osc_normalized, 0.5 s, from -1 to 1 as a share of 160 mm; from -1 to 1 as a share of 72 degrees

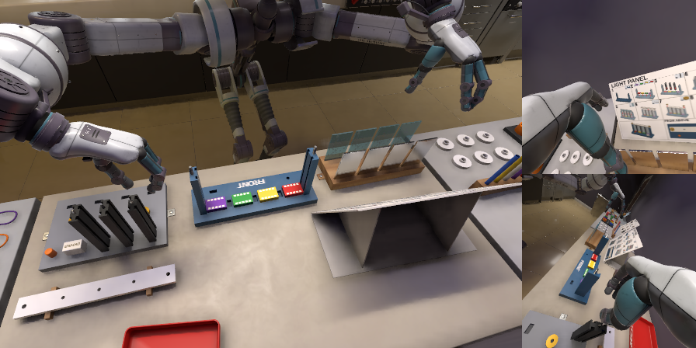R 722 -549 220, 2 5 -100, 33 94 6, 32, tips 22 31 153, 30 84 154, 6 84 155. L 789 200 282, 23 -8 -97, -95 -24 -20, 119, tips 21 14 152, 30 -130 154, 6 -130 154. Camera 1136 -459 669, -57 27 -78, 41 91 2

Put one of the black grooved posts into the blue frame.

[-0.009, -0.174, -0.229, -0.001, -0.003, 0.113, 0.45, 0.000, 0.000, 0.000, 0.000, 0.000, 0.000, 0.000, 0.000, 0.000, 0.000, 0.000, 0.000, 0.000, 0.000, 0.000, -1.00, 0.000, 0.000, 0.000, 0.000, 0.000, 0.000, 0.000, 0.000, 0.000]
